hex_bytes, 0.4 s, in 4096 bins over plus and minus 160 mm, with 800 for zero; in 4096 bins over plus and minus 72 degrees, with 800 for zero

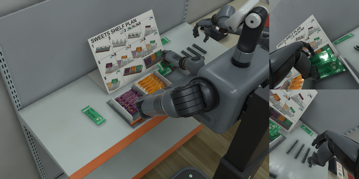R 396 1040 1384, 0 100 0, -66 0 75, 42, tips 17 17 124, 26 76 125, 6 76 125, -13 40 67. L 205 1114 1245, -32 88 35, 68 47 -56, 24, tips 17 -19 108, 26 -74 109, 6 -45 63, -14 -43 57. Base. Camera 1194, 2 73 69, 100 -3 0

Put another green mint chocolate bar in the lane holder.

8008008008008008008F08008008008008008008008008008008008008168999447E981D7DFE79800800800800800800800800800800800800800800800
